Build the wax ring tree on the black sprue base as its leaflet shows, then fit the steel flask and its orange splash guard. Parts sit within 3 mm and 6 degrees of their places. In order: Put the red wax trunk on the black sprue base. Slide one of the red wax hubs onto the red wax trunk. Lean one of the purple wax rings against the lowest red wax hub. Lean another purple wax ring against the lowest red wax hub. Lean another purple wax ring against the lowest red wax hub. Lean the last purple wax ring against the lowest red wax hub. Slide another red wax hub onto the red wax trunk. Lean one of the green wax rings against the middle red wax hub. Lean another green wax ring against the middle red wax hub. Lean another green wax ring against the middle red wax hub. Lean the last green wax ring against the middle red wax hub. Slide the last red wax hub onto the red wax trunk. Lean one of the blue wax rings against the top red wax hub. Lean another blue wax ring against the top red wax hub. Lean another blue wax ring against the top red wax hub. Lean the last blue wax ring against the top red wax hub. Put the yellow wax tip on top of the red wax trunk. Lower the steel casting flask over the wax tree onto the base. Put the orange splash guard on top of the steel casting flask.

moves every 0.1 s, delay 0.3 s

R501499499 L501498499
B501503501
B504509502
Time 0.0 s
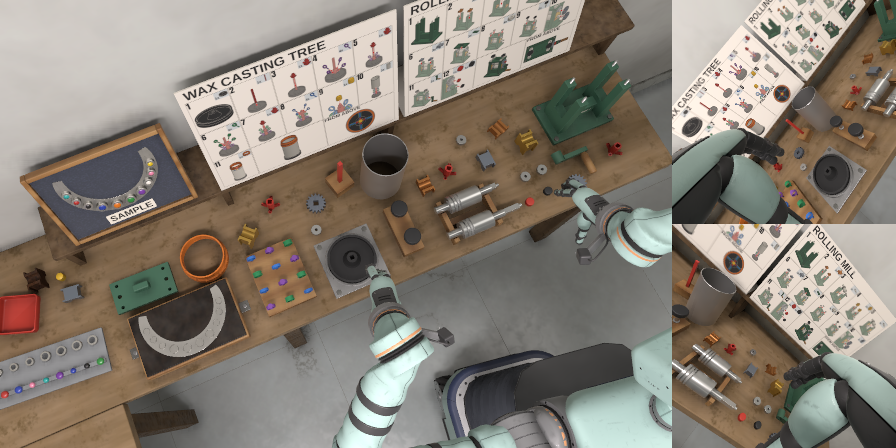C573 R607762330500600500475500597081t513490603i518589604m503590605e688714317 L518756289500600500524500403080t513510603i518411604m503410605e505758212

L500499499 B508518505
R498499500 B513528507
B516536509
B519544512
B522550513
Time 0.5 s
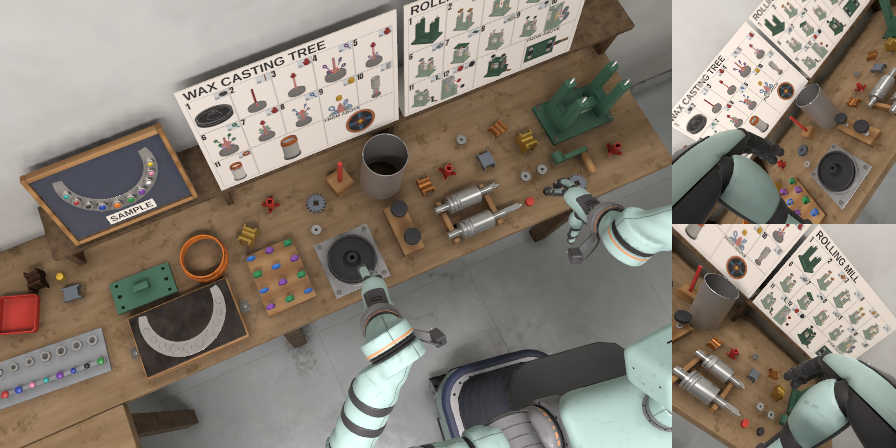C573 R599762330500600500474500597081t513490603i518589604m503590605e678714319 L510755289500600500526500403080t513510603i518411604m503410605e497758212

B524555514
B525558516
B527561516
B527562516
B526561516
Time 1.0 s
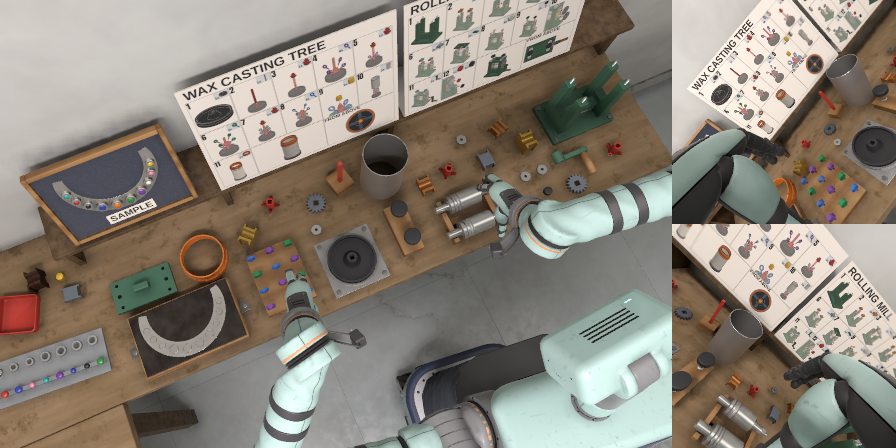C573 R562762333500600500469500595081t513490603i518589604m503590605e643714325 L476756287500600500531500405080t513510603i518411604m503410605e468758209

B525558515
B524555514
B522549513
B519542512
B516535509
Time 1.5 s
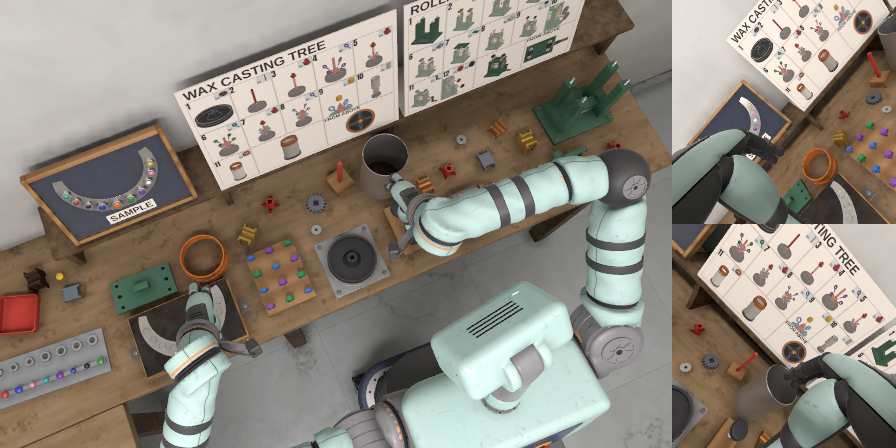C573 R520762333500600500464500593081t513490603i518589604m503590605e602714330 L436756282500600500536500407080t513510603i518411604m503410605e434758204

B512527507
B508518505
B504509502
hold
hold
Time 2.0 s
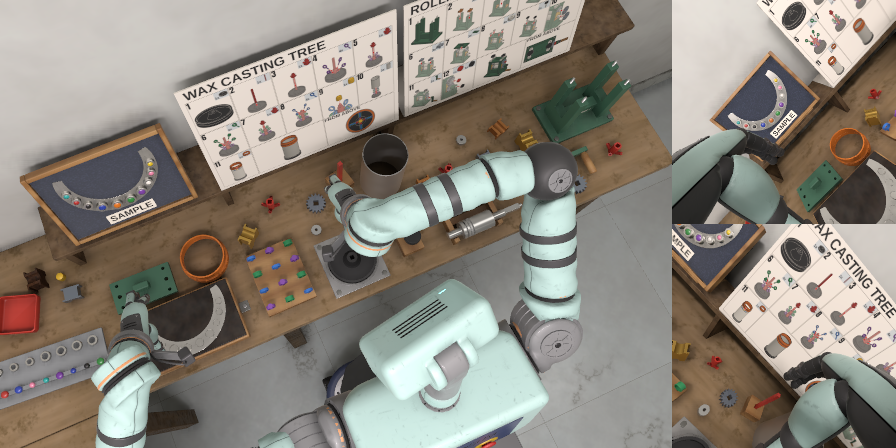C573 R497762332501600500460500592081t513490603i518589604m503590605e580714332 L415756278501600500539500408080t513510603i518411604m503410605e416758200

hold
hold
hold
hold
hold
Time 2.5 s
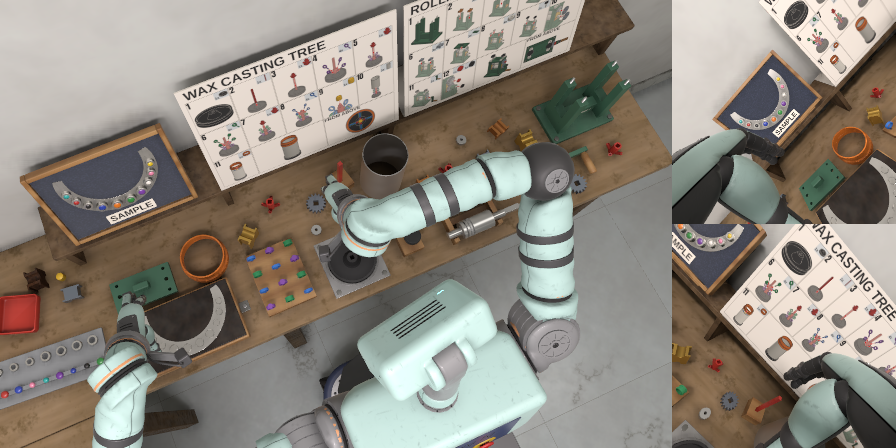C573 R498762332500600500460500592081t513490603i518589604m503590605e579714332 L416756278500600500539500408080t513510603i518411604m503410605e415758200

hold
hold
Ri499500500m500492500
Ri497500500m500471494
Ri496500500m501454476
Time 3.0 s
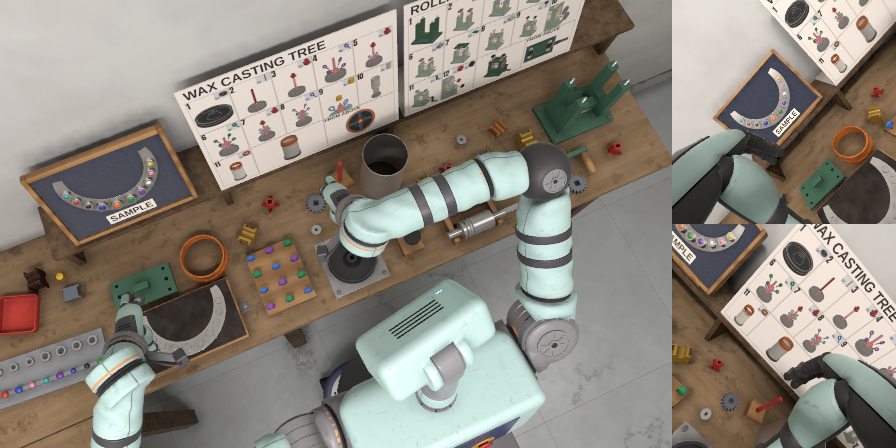C573 R497762332500600500460500592081t513490603i518589604m503590605e579714332 L416756278500600500539500408080t513510603i518411604m503410605e415758200

Ri496500500m502459464
Rm503478468
hold
hold
Rm500499495
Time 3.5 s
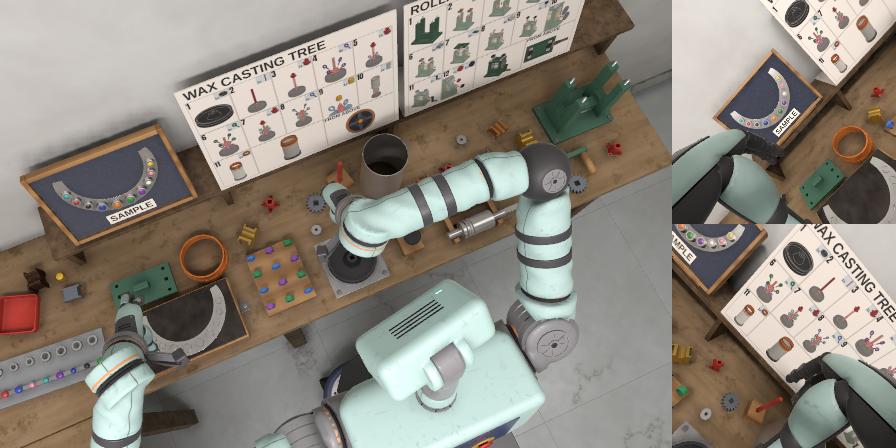C573 R497762332500600500460500592061t513490603i513589604m505538572e579714332 L415756278500600500539500408080t513510603i518411604m503410605e415758200

R501501502t500503501i500492501 L504499500501502500500t500497501i500503501m500504500
R502506509501499500500t500509501i500486501 L513501502503507501500t500491501i500509501m500509500
R503512519501498501500t500511501i500485501 L522504505506514501500t500488501i500511501m500512500
R505518531501497501500t500512500i500487500 L531507509509521501500t500488500i500512500m500512500
R506522541502497501500t500511500i500487500 L538508511511525501500t500489500i500510500m500512500
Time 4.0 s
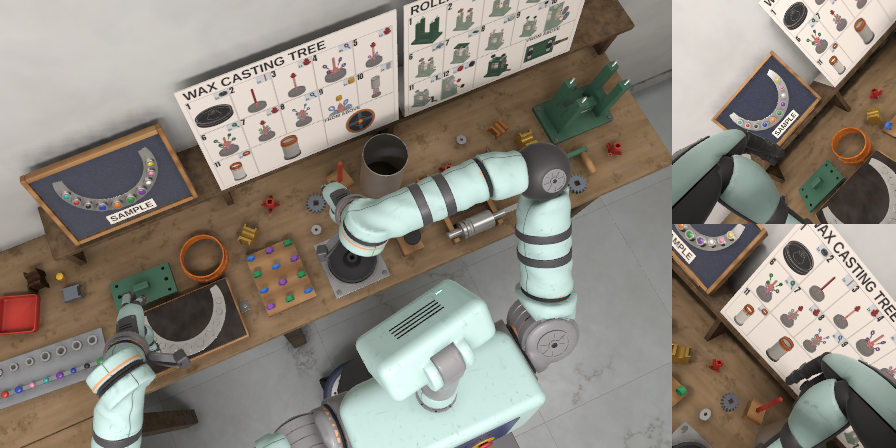C573 R497764335500600501459500591049t513495605i513578605m505536562e579715333 L419757279499600503532503405074t513504605i518418606m503417605e415759200

R506525547502497501500t500512500i500488500 L540509512512526499500t500489500i500511500m500512500
R506527549503496501500t500512500 L540510511512527498500t500487500i500511500m500512500
R505529546503496502500t500510500i500495500 L540510511512528496500t500488500i500511500m500512500
R505529539503496502500t500509500i500496500 L540509511512528495500t500491500i500505500m500505500
R504529530502496502500t500502499i500493499 L540509512512528494500t500497500i500505500m500505500
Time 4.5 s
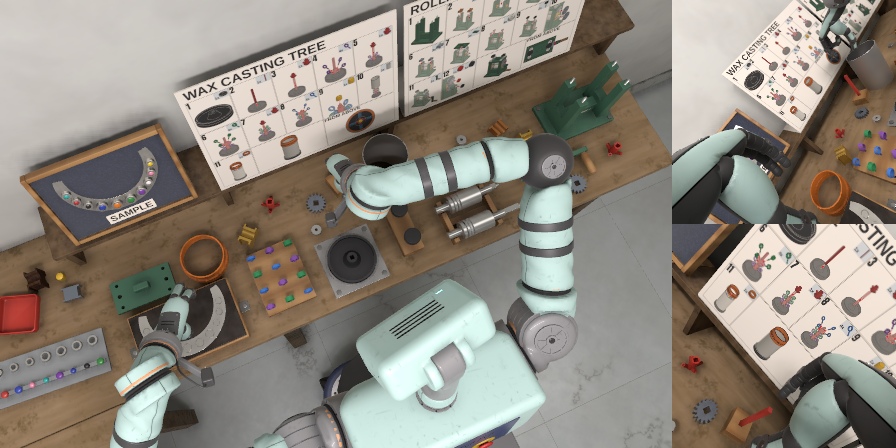C573 R499778359499600504453496588023t513513605i513561605m505536562e585726342 L439763286506597523486523404038t513486605i518435606m503436605e413770200

R502528520502497502500t500499500i500499500 L539510512511527493500m500501500
R501523510502498501500t500501500i500499500 L535509511509524493500t500493498i500508498m500504499
R501516503t500511498i501491498m500500499 L530507509507521493500t500499500i500502500m500501500e496518522
R501507500t500503500i500501500m500501500 L524505507506517494500t500499500e497516522
Rt500501500 L518504505504512495500
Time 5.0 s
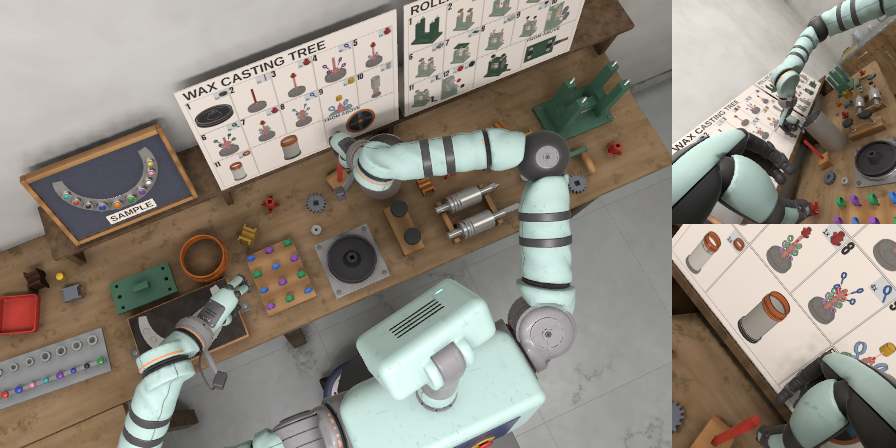C573 R500792371497600506449493586017t513517604i513557605m505536562e588737348 L458768293527591532450542424024t513480604i518443605m504442605e411780207

Rm500500501 L510502502502506497500i500499500
R502498499
hold
L501498499
hold
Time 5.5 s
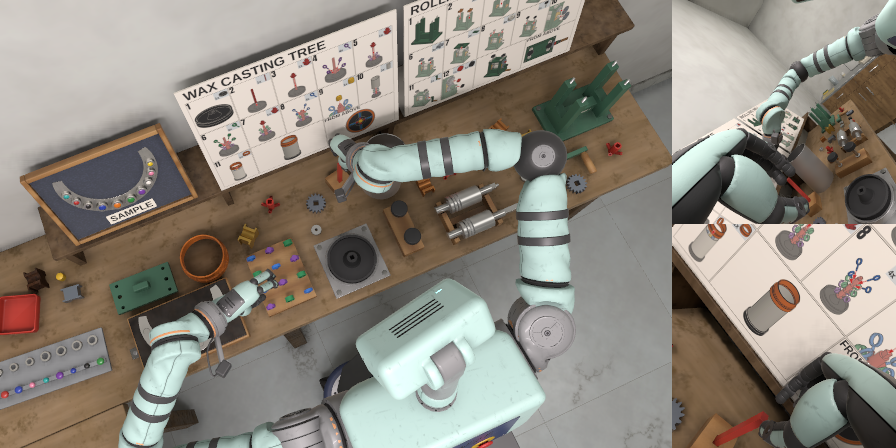C573 R500794372496600507449492586013t513521604i513557605m505537563e588738349 L465770296539586531440550437023t513479604i518443605m504442605e411785214

hold
R502498499 L502497499
R502497499
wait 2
R502504499500495501500
R502509499500492501500
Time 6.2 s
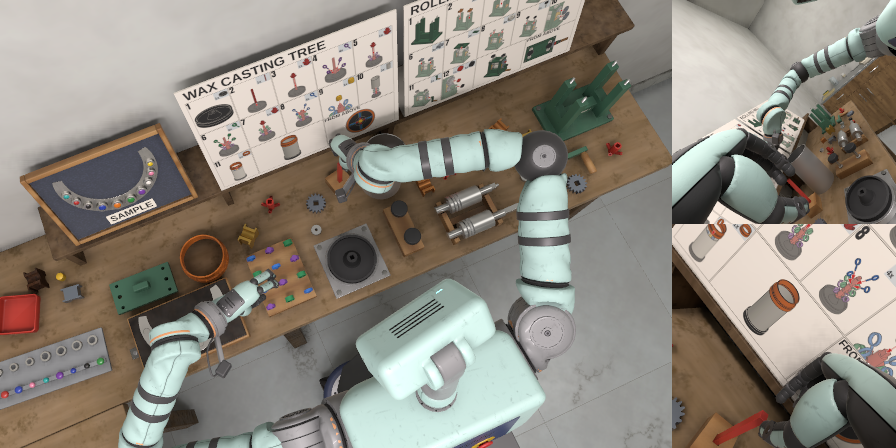C573 R500794372496600507449492586013t513521604i513557605m505536563e588738349 L465769296539586531441550437024t513479604i518443605m504442605e411785214

R502510499500494500500
R501510500
R500509500
R501506499
R501502499
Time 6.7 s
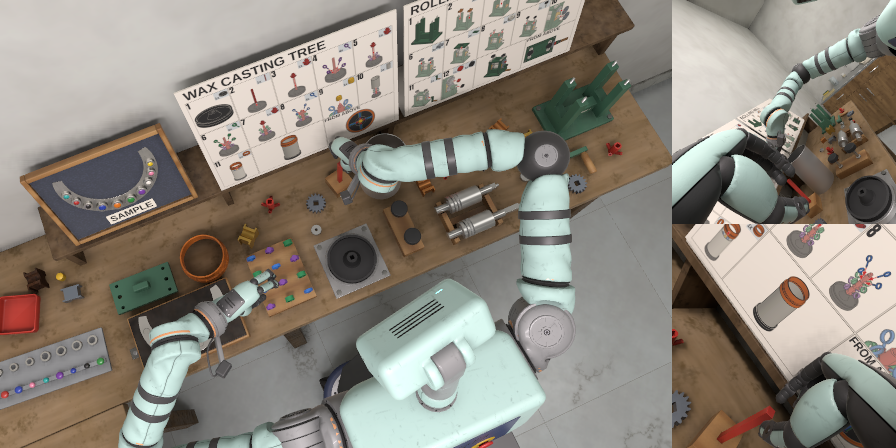C573 R500798371496600506442492581013t513521604i513557605m505536563e590742350 L466769296539586531441550437024t513479604i518443605m504442605e411785214

hold
hold
Rt500502500i500498500
Rt500504500i500496500
Rt500504500
Rt500504500i500496500
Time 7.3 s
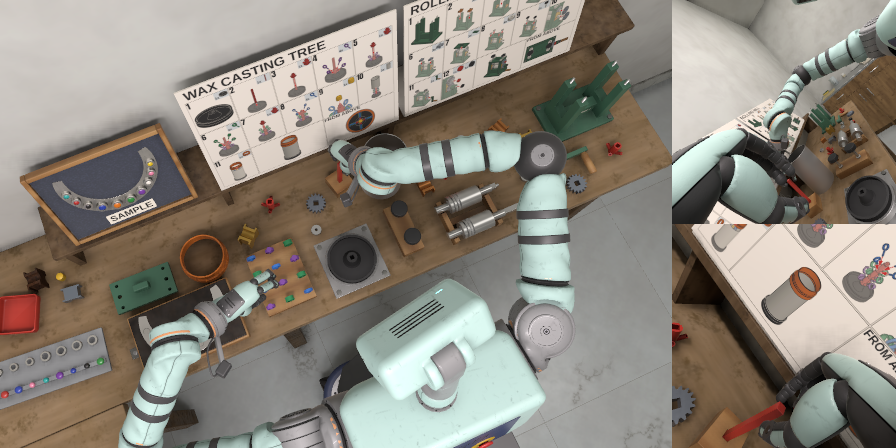C573 R500801371495600506442492581013t513522604i513557605m505536563e589743350 L465769296539586532441550437024t513479604i518443605m504442605e411785214

Rt500503500i500496500
Rt500503500i500496500
Rt499503500i500496500
Rt500503500i501495500
Rt500503500i501495500
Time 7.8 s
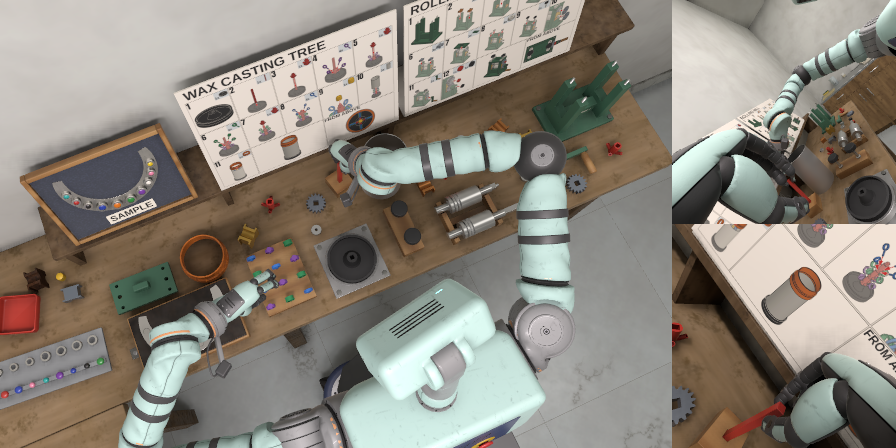C573 R500801371496600506442492581004t513527604i513551605m505536563e589743350 L465769296539586532441550437024t513479604i518443605m504442605e411785214

Rt500501500i500497500
Rt500504499i500496498m500500499
Rt501508498i501493497m500500497
R502497500t501508497
R502489500t501509497i501493497m500500497
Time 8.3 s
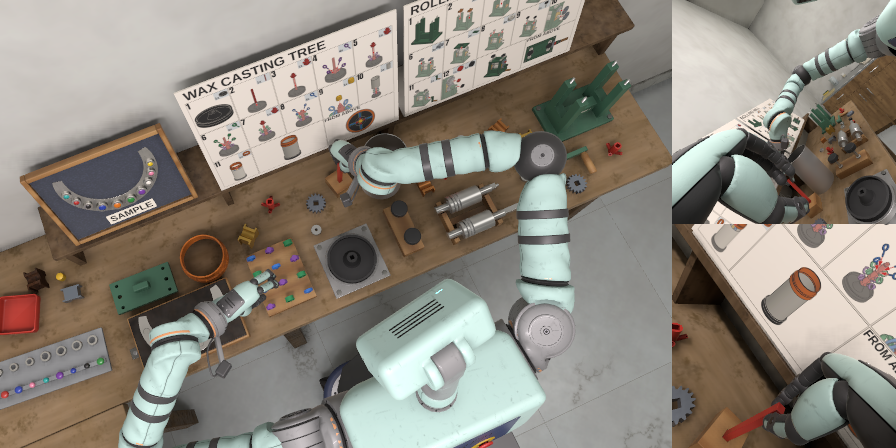C573 R500801371495600506442492581001t513529605i513547606m505536562e589743350 L465769296539586532441550437024t513479604i518443605m504442605e411785214

R502478498m500500497
R502466491500502501500i501492498
R503459482500504500500t501507498m500500497
R506464465500505500500
R508473449500506500500
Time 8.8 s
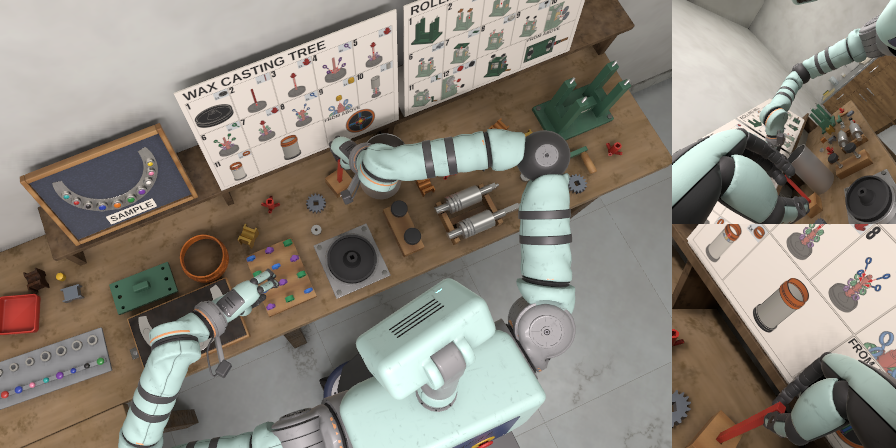C573 R500792370495600507443492582000t513530604i513547605m506537558e590738348 L465769296539586531441550437024t513479604i518443605m504442605e411785214

R509483441500506500500t501508498m500500498
R509492439499505499500
R509501441499505499500
R509508447499505499500m500501498
R507515458499505499500
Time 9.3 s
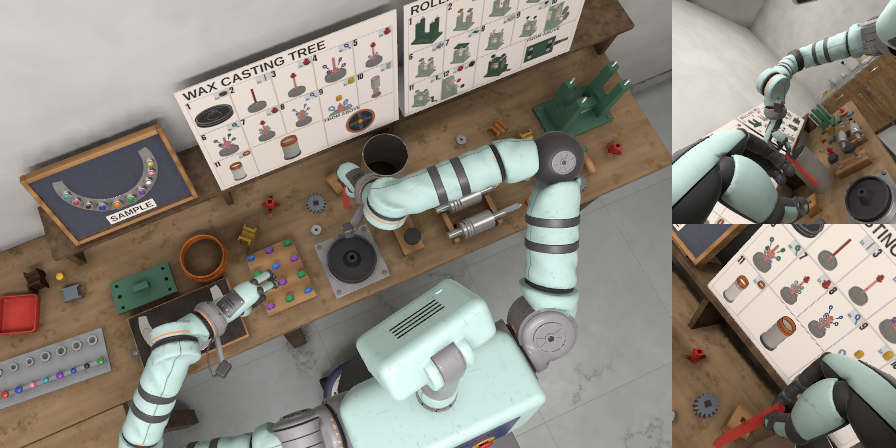C573 R504780344495600507451491587000t513530604i513547606m506537555e588725341 L465769295539586532441550437024t513479604i518443605m504442605e411785214

R505521470500505500500
R503521484500504500500
R502517495
R502509499
R502502499
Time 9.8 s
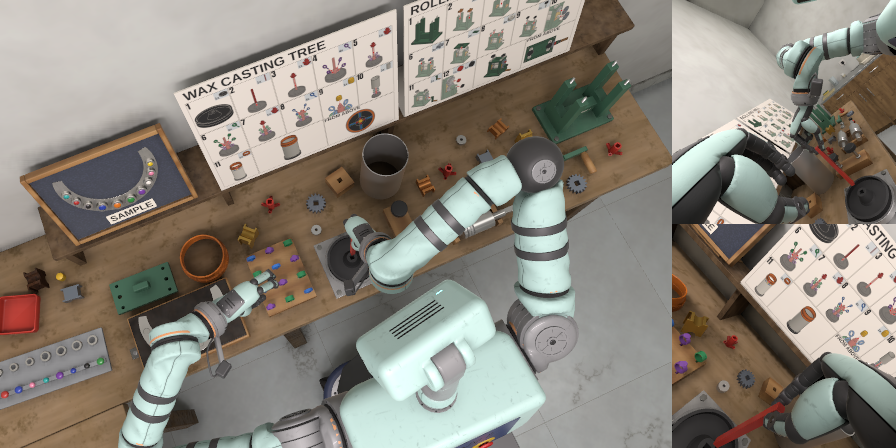C573 R507789325496600508460491591000t513530604i513547606m506538553e577722338 L465769296539586532441550437024t513479604i518443605m504442605e410785214

hold
hold
R500499499501500500500
R500500499502501501500
R501500499
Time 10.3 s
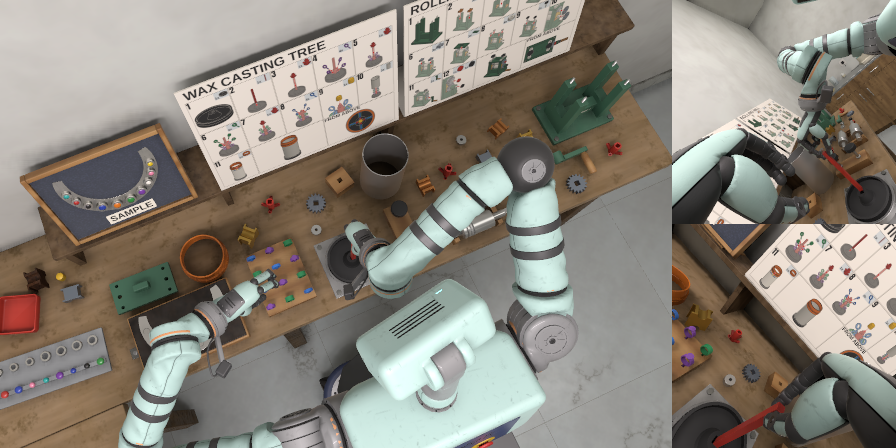C573 R507792324497600508460492591000t513530604i513547606m506538553e576723338 L465769296539586532441550437024t513479604i518443605m504442605e410785214

R501500499
R501501499
R501502499
R502502500
R502502500
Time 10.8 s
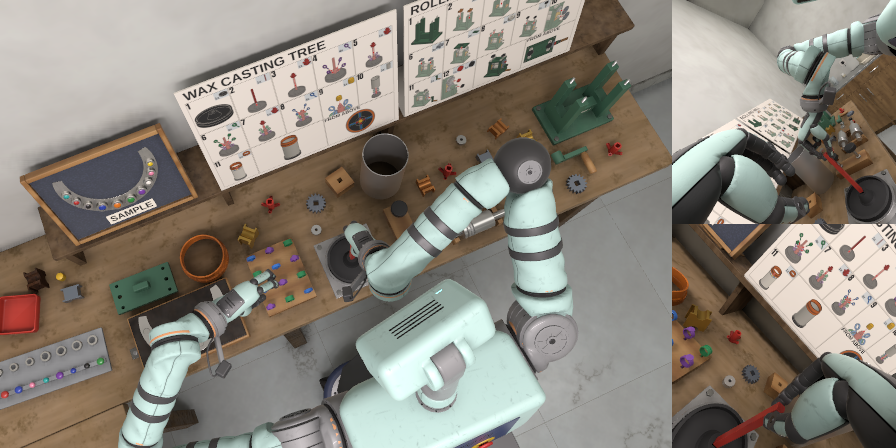C573 R506793324496599509461490591000t513530604i513547606m506538553e574723338 L465769296539586532441550437024t513479604i518443605m504442605e410785214

R501502499
R501503499
R502504499
R502504499
R501503500
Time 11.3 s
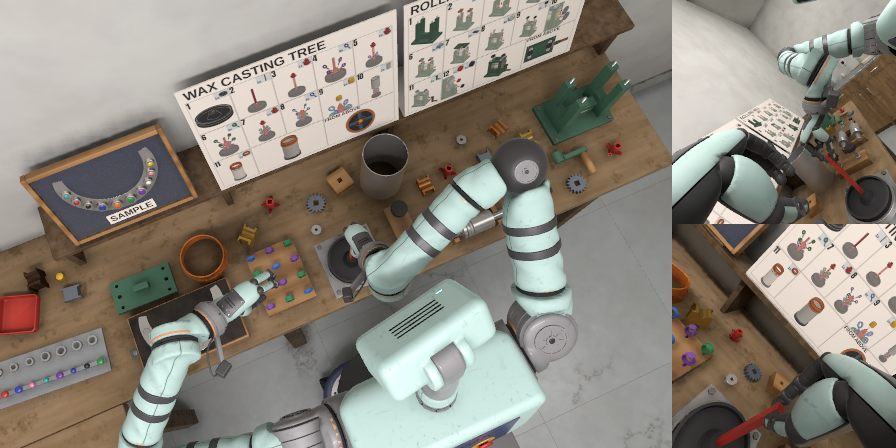C573 R506795324496599509461490591000t513530604i513547606m506538553e573724338 L465769296539586532441550437024t513479604i518443605m504442605e410785214

R501502500
hold
hold
hold
Rt501504499i501496499
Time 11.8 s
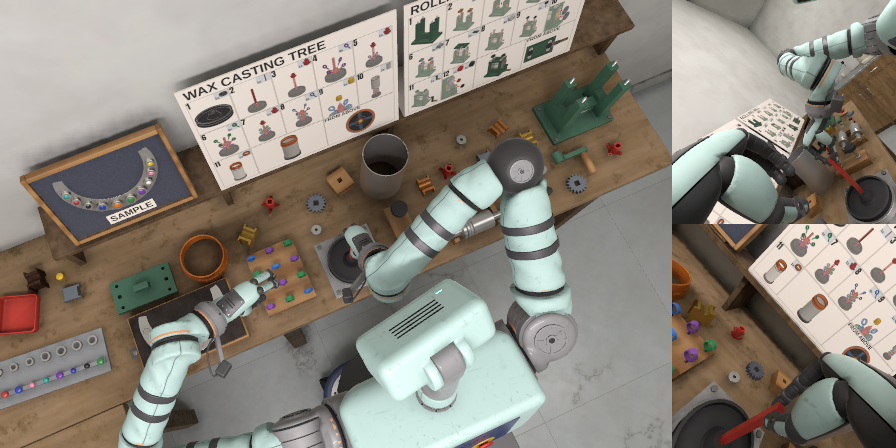C573 R506797324496599509461490591000t513530604i513547606m506538553e572725339 L465769296539586532441550437024t513479604i518443605m504442605e410785214

Rt500501500i500499500
Rt500499500i500501500
Rt500498500i500501500
Rt500498500i500502500
Rt500497500i499503500
Rt500492500i499509500m500499503
Rt500490500i499512500m500498504
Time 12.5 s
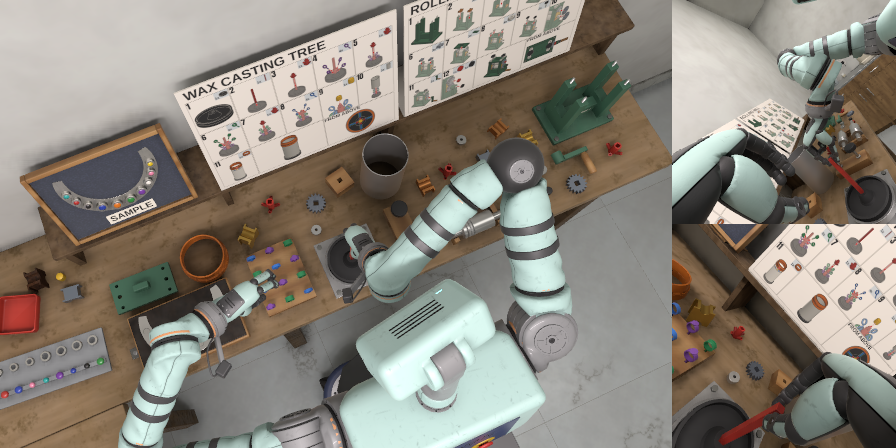C573 R506797324496599509461490591003t513528605i513549606m506538553e572725339 L465769296539586532441550437024t513479604i518443605m504442605e410785214

Rt500493500m500499506
Ri500505499m500500503
Rm500500502
Rm500500504
hold
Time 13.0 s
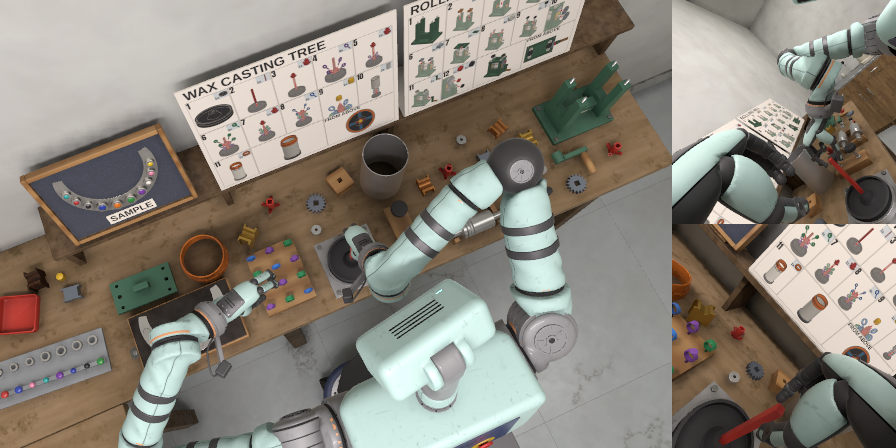C573 R506797324496599509461490591017t512518605i512561606m506536558e572725339 L465769296539586532441550437024t513479604i518443605m504442605e410785214

hold
R501493499500500501500
R501482499498501504500
R493478504494503510500
R478480513488505520500e518523517
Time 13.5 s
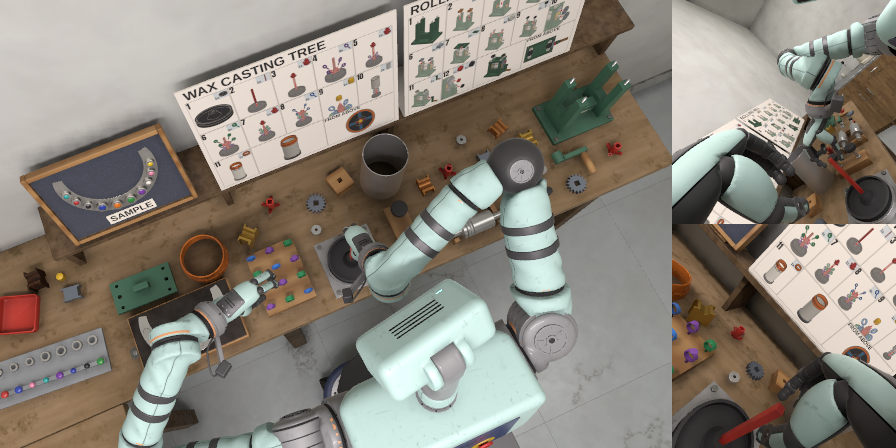C573 R506797324496599509461490591019t512518605i513561605m506536562e573724339 L465769296539586532441550437024t513479604i518443605m504442605e410785214

R466498519487506523500
R461525519490505518500
R460542520493504514500
R461545525495503511500
R464540532497502509500
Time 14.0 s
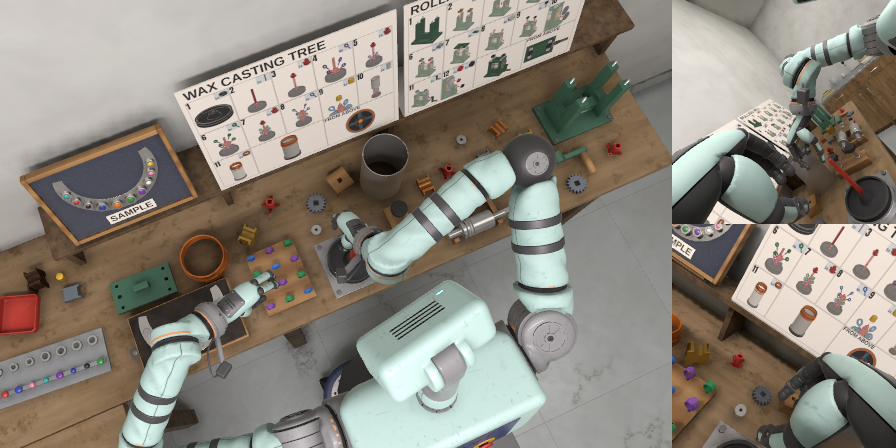C573 R494792330469595495470496595019t512518605i513561605m506536562e576736346 L466769296539586532441550437024t513479604i518443605m504442605e410785214

R466532540498502507500
R469525542498501506500
R473517539499501506500
R479512530500501505500
R485511518500501504500
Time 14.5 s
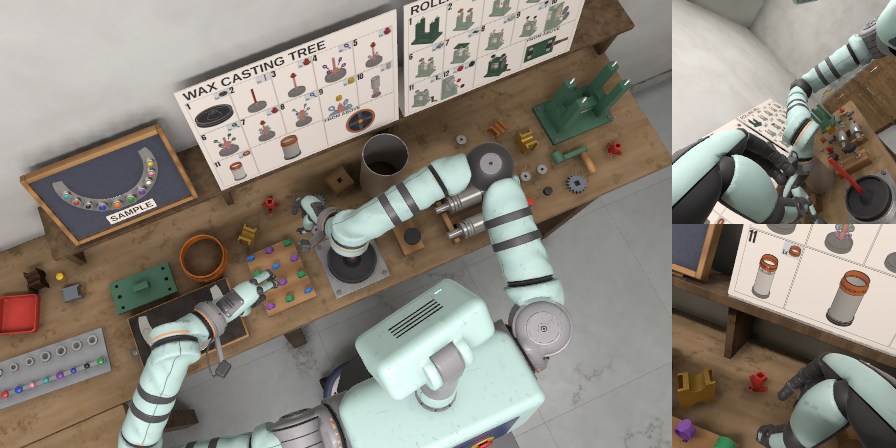C573 R473813347455588488475500597019t512518605i513561605m506536562e568759350 L465769296539586532441550437024t513479604i518443605m504442605e410785214

R491508509500501503500
hold
R500499500
hold
hold
